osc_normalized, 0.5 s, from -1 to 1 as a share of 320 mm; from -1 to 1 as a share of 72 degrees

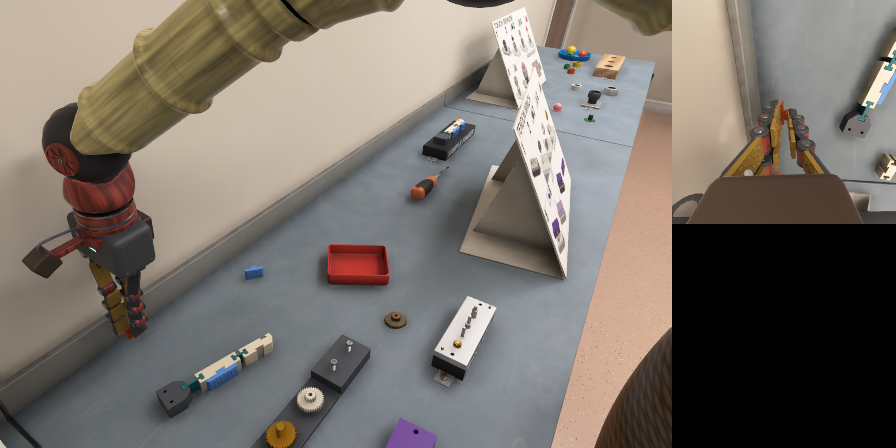R 833 -30 65, 10 -4 -99, -94 32 -11, 7. Camera 456 343 537, 19 -81 -56, -97 -24 2

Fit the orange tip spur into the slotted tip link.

[-0.112, -0.045, 0.062, 0.003, 0.007, -0.042, 1.00]
